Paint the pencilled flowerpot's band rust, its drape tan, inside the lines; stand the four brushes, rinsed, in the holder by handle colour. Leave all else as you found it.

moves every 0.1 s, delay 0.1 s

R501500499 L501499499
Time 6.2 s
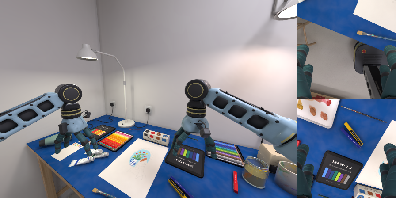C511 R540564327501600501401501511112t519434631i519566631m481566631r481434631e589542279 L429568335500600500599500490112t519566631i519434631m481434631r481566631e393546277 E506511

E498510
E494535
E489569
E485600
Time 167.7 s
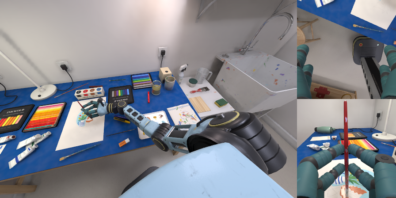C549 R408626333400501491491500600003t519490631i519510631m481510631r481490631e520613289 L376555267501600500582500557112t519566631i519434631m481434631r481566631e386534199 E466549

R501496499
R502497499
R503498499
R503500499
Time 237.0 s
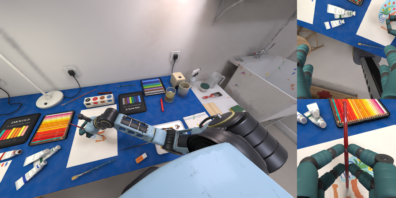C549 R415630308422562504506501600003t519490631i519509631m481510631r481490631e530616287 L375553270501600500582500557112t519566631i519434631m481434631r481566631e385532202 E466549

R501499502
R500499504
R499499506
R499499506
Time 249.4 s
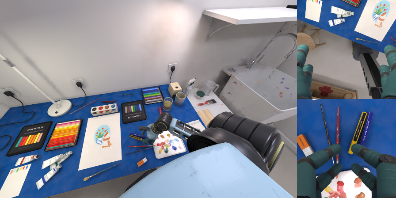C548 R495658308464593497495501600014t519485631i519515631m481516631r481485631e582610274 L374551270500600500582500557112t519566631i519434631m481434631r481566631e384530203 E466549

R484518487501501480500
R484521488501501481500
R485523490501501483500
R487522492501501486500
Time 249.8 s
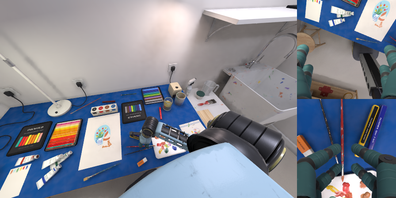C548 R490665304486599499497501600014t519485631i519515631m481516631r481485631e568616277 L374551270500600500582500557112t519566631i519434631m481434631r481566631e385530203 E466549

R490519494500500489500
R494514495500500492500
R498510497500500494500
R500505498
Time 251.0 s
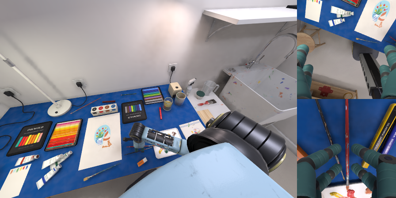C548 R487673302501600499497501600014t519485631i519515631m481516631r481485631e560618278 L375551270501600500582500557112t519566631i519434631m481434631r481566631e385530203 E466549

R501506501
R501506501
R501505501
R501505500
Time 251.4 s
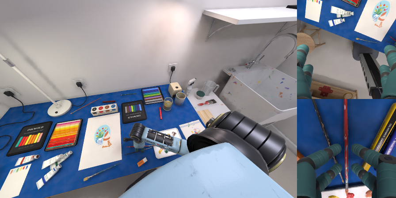C548 R487675302501600499497501600014t519485631i519515631m481516631r481485631e559618278 L375551270501600500582500557112t519566631i519434631m481434631r481566631e385530203 E466549

R502505500
R502504499
R502503500
R501502500
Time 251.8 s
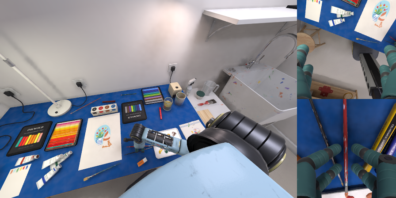C548 R487677302501600499497501600014t519485631i519515631m481516631r481485631e560618278 L375551270501600500582500557112t519566631i519434631m481434631r481566631e385530203 E466549

hold
R500501500
hold
R501501500
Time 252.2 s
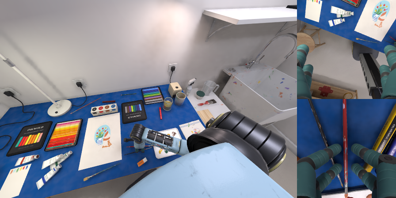C548 R487677303501600499497501600014t519485631i519515631m481516631r481485631e559618278 L375551270501600500582500557112t519566631i519434631m481434631r481566631e385530203 E466549

R501501501
hold
R501501500
R501501500
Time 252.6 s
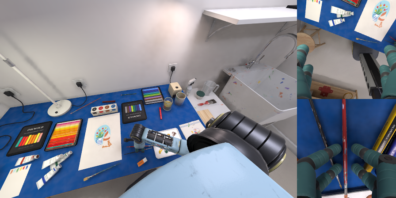C548 R487678303501600499497501600014t519485631i519515631m481516631r481485631e559618278 L375551270501600500582500557112t519566631i519434631m481434631r481566631e385530203 E466549

R501502499
R501500500i500501500
hold
hold
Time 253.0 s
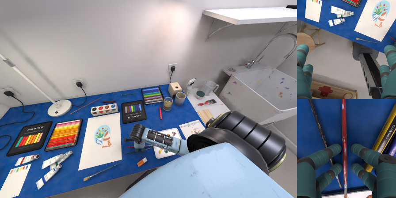C548 R487678303501600500497500600014t519485631i519515631m481516631r481485631e559618278 L375551270501600500582500557112t519566631i519434631m481434631r481566631e385530203 E466549

hold
hold
hold
R501500498
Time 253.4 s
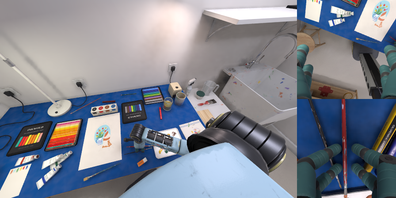C548 R487678303501600499497501600015t519485631i519516631m481516631r481485631e559618278 L375551270501600500582500557112t519566631i519434631m481434631r481566631e385530203 E466549

R501500497
Rt500500499
R501500498
Ri500499500
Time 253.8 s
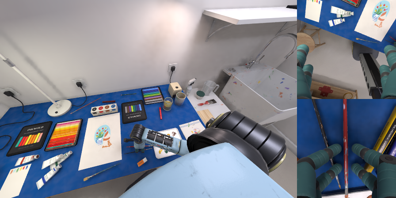C548 R487678302501600500497500600015t519485631i519516631m481516631r481485631e559618278 L375551270501600500582500557112t519566631i519434631m481434631r481566631e385530203 E466549

R501500499t500504501i500494500m500495500r500505500
Rt500503501
Rt500504500i500494500m500495500
Rt500505500i500494500m500495500r500505500
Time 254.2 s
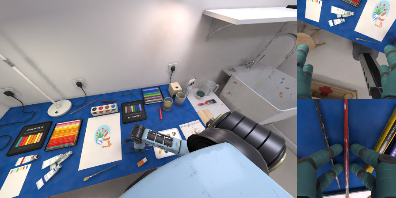C548 R487678302501600500497500600008t519487631i519512631m481512631r481488631e560618278 L375551270501600500582500557112t519566631i519434631m481434631r481566631e385530203 E466549

Rt500505500i500494500m500495500r500505500
Rt500503500i500497500m500499500r500500499
Rt500502498i500494497m500494497r500505497
hold
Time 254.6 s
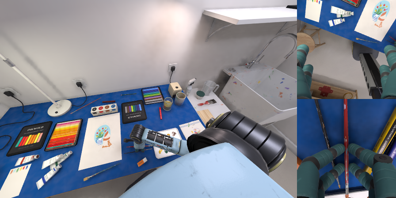C548 R487677302501600500497500600003t519490632i519510632m481511632r481489631e559618278 L375551270501600500582500557112t519566631i519434631m481434631r481566631e385530203 E466549

hold
Rt500503499r500505499
Ri500496498
hold
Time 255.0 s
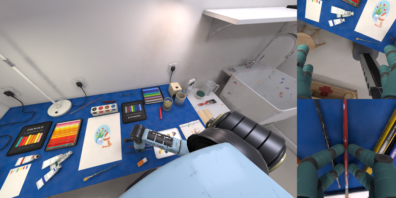C548 R487678302501600500497501600003t519490631i519508631m481509631r481490631e560618278 L375551270501600500582500557112t519566631i519434631m481434631r481566631e385530203 E466549

hold
R501498500
R501497500
R501494500
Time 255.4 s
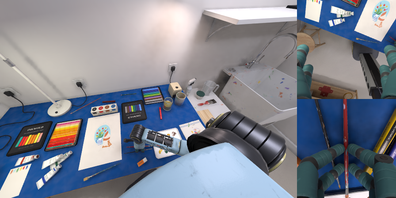C548 R487677302501600499497501600003t519490631i519509631m481510631r481490631e559618278 L375551270501600500582500557112t519566631i519434631m481434631r481566631e385530203 E466549

R501493500
R501492501
R501493501500501500500
R501491502500502500500
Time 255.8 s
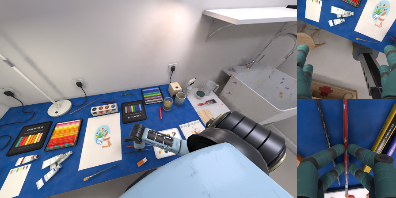C548 R487675302501600500497501600003t519490631i519509631m481510631r481490631e560618278 L375551270501600500582500557112t519566631i519434631m481434631r481566631e385530203 E466549

R500490502500503500500
R501491503500504500500
R501494504500506500500
R502497506500508500500
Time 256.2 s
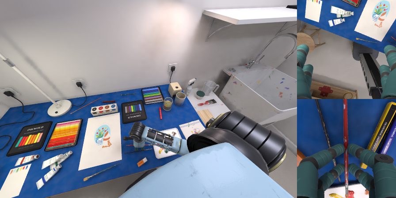C548 R487672303501600499501501600003t519490631i519509631m481510631r481490631e559618278 L375551270501600500582500557112t519566631i519434631m481434631r481566631e385530203 E466549

R502499508500509500500
R503500510500509500500
R504500511500509500500
R505499511501509500500
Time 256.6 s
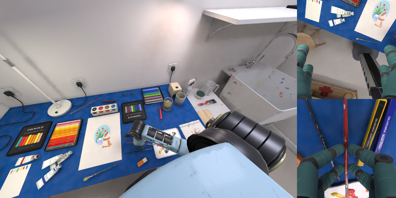C548 R487672306501600499511501599003t519490631i519509631m481510631r481490631e558619278 L375551270501600500582500557112t519566631i519434631m481434631r481566631e385530203 E466549

R505498511501509500500
R505498512501509500500i500496499r500506497
R505499513500510500500
R505499513500509500500
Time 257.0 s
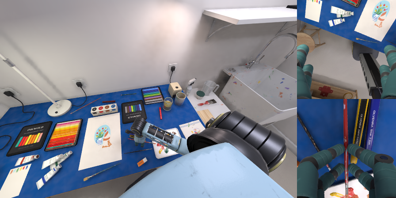C548 R488672310501600500521500598003t519490631i519509631m481510631r481490631e558619277 L375551270501600500582500557112t519566631i519434631m481434631r481566631e385530203 E466549

R505499513500509501500
R505499513500509500500
R506499514500509500500
R506499514500510500500
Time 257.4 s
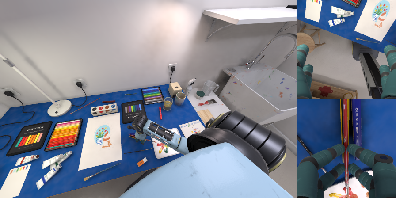C548 R490671315501600499532501595003t519490631i519509631m481510631r481490631e557619278 L375551270501600500582500557112t519566631i519434631m481434631r481566631e385530203 E466549

R505499515501509500500
R505499514501509500500
R505499513501509500500
R505499512500509500500
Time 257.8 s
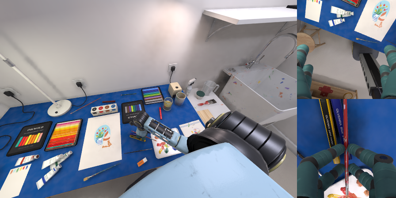C548 R491671320501600499542500591003t519490631i519509631m481510631r481490631e556619279 L375551270501600500582500557112t519566631i519434631m481434631r481566631e385530203 E466549

R504499512500509500500
R504500511500509500500
R505501511500509500500
R505501511500510500500
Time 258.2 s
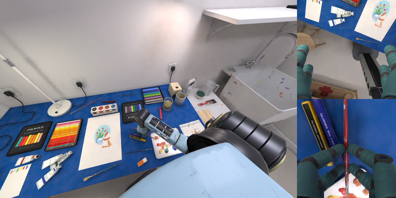C548 R492671324501600499551500586003t519490631i519509631m481510631r481490631e555619279 L375551270501600500582500557112t519566631i519434631m481434631r481566631e385530203 E466549

R504501512500510500500
R504500511501509500500
R504500511501509501500
R504501511501509501500
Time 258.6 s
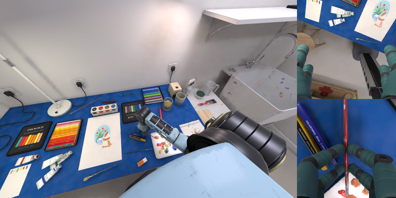C548 R493672328501600499561500580003t519490631i519509631m481510631r481490631e553619280 L375551270501600500582500557112t519566631i519434631m481434631r481566631e385530203 E466549

R504501511500509500500
R504501511500509500500
R504500511500509500500
R504500511500509500500
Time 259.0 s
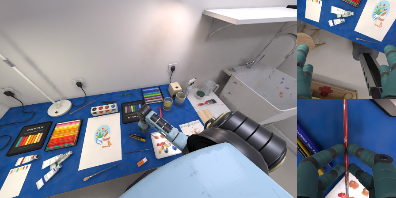C548 R494672331500600499569501573003t519490631i519509631m481510631r481490631e552619280 L375551270501600500582500557112t519566631i519434631m481434631r481566631e385530203 E466549

R504501511500509500500
R504501511500510500500
R504502510500509500500
R503502510501509500500
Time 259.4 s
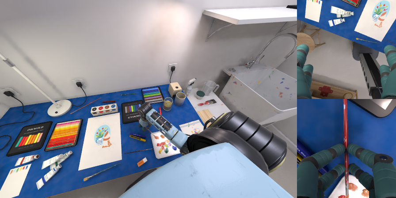C548 R495672335500600499576501565003t519490631i519509631m481510631r481490631e550619281 L375551270501600500582500557112t519566631i519434631m481434631r481566631e385530203 E466549

R502503509501508500500
R502505508501507500500
R503506507500505500500
R503505505500504500500
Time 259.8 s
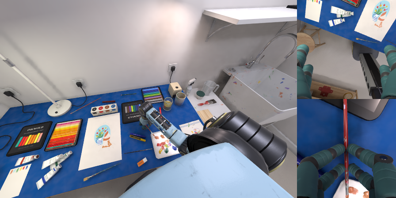C548 R496674338500600499582500557003t519490631i519509631m481510631r481490631e548619282 L375551270501600500582500557112t519566631i519434631m481434631r481566631e385530203 E466549

hold
hold
hold
R500501501
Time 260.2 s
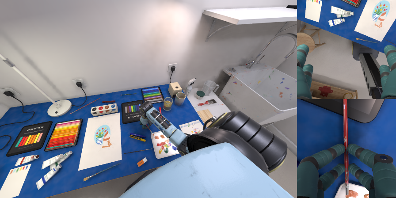C548 R496675339500600499583500555003t519490631i519509631m481510631r481490631e548619282 L375551270501600500582500557112t519566631i519434631m481434631r481566631e385530203 E466549

R500502502
R500503502
R500502502i500495498r500504499
R500501501
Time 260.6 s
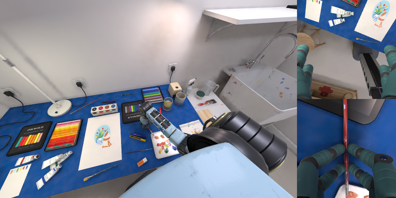C548 R496676340500600499583500555003t519490631i519509631m481510631r481490631e548619283 L375551270501600500582500557112t519566631i519434631m481434631r481566631e385530203 E466549

R500501500t500502499i500496498m500496499r500503499
Rt500501500i500499500m500499500r500502500
Rt500499500i500501500m500501500r500499499
R501500500t500497500i500503500m500504500r500497500
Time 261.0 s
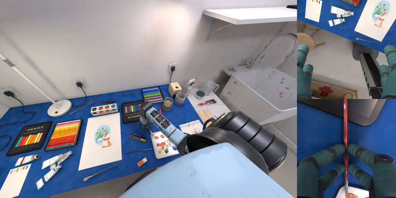C548 R496676340500600499583500555003t519490631i519509631m481510631r481489631e547619283 L375551270501600500582500557112t519566631i519434631m481434631r481566631e385530203 E466549

Rt500496500i500504500m500505500r500496500
Rm500504500r500497500
Rt500498500i500504500
Rt500499500
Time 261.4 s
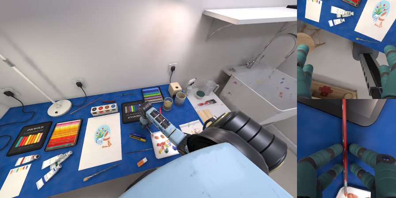C548 R496676340500600499583500555011t519486631i519513631m481514631r481486631e547619283 L375551270501600500582500557112t519566631i519434631m481434631r481566631e385530203 E466549

Rt500499500r500499500
hold
hold
R499500502
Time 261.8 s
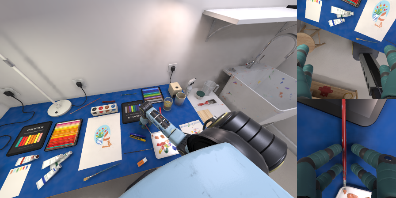C548 R496676340500600499583500555014t519485631i519515631m481515631r481485631e547619283 L375551270501600500582500557112t519566631i519434631m481434631r481566631e385530203 E466549

R498501504
R496502506
R496502506
R496501506
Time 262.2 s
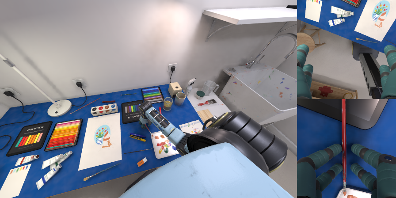C548 R495677342500600499583500555014t519485631i519515631m481515631r481485631e546618285 L375551270501600500582500557112t519566631i519434631m481434631r481566631e385530203 E466549

hold
R499499502
R500499501
hold
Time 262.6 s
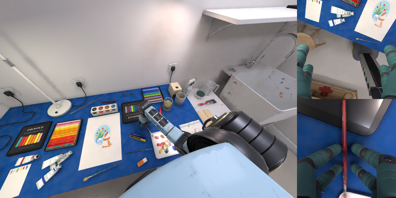C548 R494677343500600499583500555014t519485631i519515631m481515631r481485631e545618286 L375551270501600500582500557112t519566631i519434631m481434631r481566631e385530203 E466549

hold
hold
R500500499501501501500
R499500498502501502500e505500499
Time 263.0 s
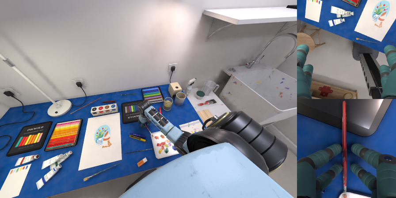C548 R494677343500600499583500555014t519485631i519515631m481515631r481485631e545618286 L375551270501600500582500557112t519566631i519434631m481434631r481566631e385530203 E466549

R499500498503500502500
hold
R501501499501500501500
hold
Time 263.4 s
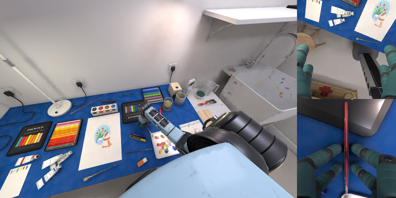C548 R493677343498600502583500555014t519485631i519515631m481515631r481485631e547618285 L375551270501600500582500557112t519566631i519434631m481434631r481566631e385530203 E466549

hold
R500501500
hold
R501501500
